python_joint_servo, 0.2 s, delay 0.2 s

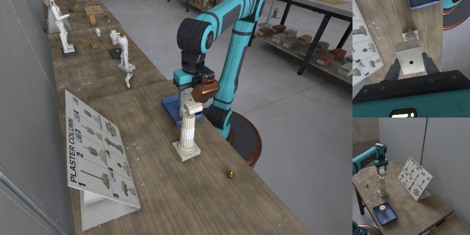R joints -13 -17 107 0 89 -59, 471 92 278, 0 0 -100, -95 32 0, 56. Camera 913 439 717, -54 -50 -68, -69 72 2
arm.servo_j([-0.221, -0.296, 1.875, -0.002, 1.560, -1.026])
arm.gripper.move(0.056)

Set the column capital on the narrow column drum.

arm.servo_j([-0.221, -0.297, 1.883, -0.002, 1.552, -1.026])
arm.gripper.move(0.052)
